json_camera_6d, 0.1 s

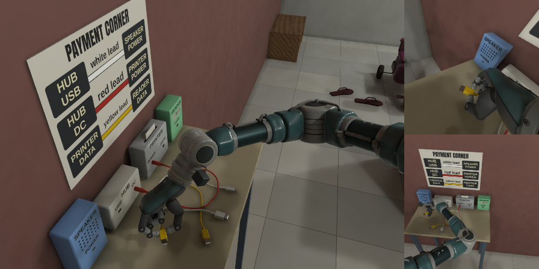R -91 233 774, 8 95 31, -97 15 -19, 4, tips 18 33 107, 18 59 109, 7 44 64, -10 41 57, -22 41 51. Base. Camera 702, 0 -79 -61
{"arm": {"position": [-0.091, 0.233, 0.774], "rotation": [0.229, 0.285, -0.931, -0.970, 0.148, -0.193], "gripper": 0.004, "thumb": [0.018, 0.033, 0.107], "index": [0.018, 0.059, 0.109], "middle": [0.007, 0.044, 0.064], "ring": [-0.010, 0.041, 0.057], "little": [-0.022, 0.041, 0.051]}, "base": [0.000, 0.000, 0.000]}

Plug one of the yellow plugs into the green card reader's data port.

{"arm": {"position": [-0.091, 0.202, 0.739], "rotation": [0.209, 0.287, -0.935, -0.975, 0.135, -0.176], "gripper": 0.000, "thumb": [0.020, 0.053, 0.094], "index": [0.022, 0.038, 0.094], "middle": [0.007, 0.044, 0.063], "ring": [-0.010, 0.043, 0.056], "little": [-0.021, 0.041, 0.051]}, "base": [0.000, 0.000, 0.000]}
